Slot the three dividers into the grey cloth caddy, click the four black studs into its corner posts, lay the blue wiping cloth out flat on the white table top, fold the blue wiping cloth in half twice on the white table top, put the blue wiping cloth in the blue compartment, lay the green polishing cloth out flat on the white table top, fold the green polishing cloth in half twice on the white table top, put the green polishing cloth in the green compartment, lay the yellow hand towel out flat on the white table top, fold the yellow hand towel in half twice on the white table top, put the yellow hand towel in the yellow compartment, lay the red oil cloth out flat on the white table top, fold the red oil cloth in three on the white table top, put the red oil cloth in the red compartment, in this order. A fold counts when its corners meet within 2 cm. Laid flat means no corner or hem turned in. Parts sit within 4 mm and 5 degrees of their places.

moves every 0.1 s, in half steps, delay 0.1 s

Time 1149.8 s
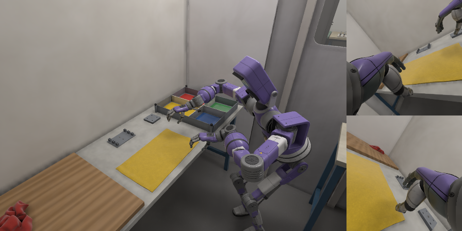C532 R496709567455588487415453476063t515508624i521586625m504586625r487586622e589674635 L531709494454589505588546492063t515492624i521414625m503414625r487414622e582673416

R510502473503498493500t500495500i500504500m500504500r500504500 L493504411501494494500t500505500i500496500m501495500r500496500
R511500475503498493500t500498500i500502500m500502500r500502500 L490504410500494492500t500502500i500498500m501498500e576484446
R511500475502498491500t500495500i500504500m500504500r500504500 L491504412498494492500t500505500i500496500m500496500r500495500
R511500477502498491500t500498500m500502500 L493504415499494494500t500503500m500498500r500497500
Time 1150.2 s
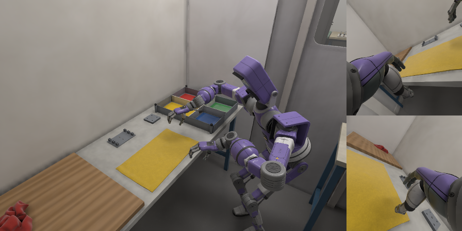C532 R498709561460591488413459473071t515504624i521590625m504590625r487590622e586675634 L530710475459591503591541495070t515496625i521410625m504410625r487410622e598671403

R511500475503498493500t500495500i500504500m500504500r500504500 L497502415501494494500t500504500i500496500m500496500r500496500
R509498475503498493500t500497500 L497502413500494492500
R507500476503498493500t500496500i500504500m500504500r500504500 L497500415498496492500t500504500i500496500m500496500r500496500
R506502474503498493500 L495500411498494492500
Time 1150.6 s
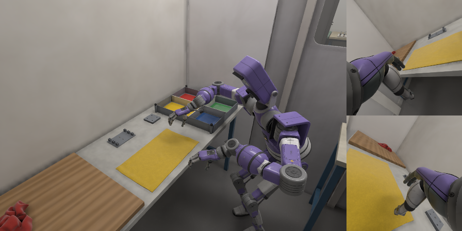C532 R501709556466593489411464471080t515499624i521594625m504594625r487594622e582676631 L529711456464593501593536499079t515500625i521406625m504406625r487405622e614669395

R508502474502498491500t500496500i500504500m500504500r500504500 L497502413500494492500t500504500i500496500m500496500r500496500
R509500475500498492500 L499504414501494494500
R506500480501498496500t500497500i500502500m500503500r500503500 L499504433499496496500t500503500i500497500m500497500
R503500487502498498500 L497502451499496496500t500501500i500499500
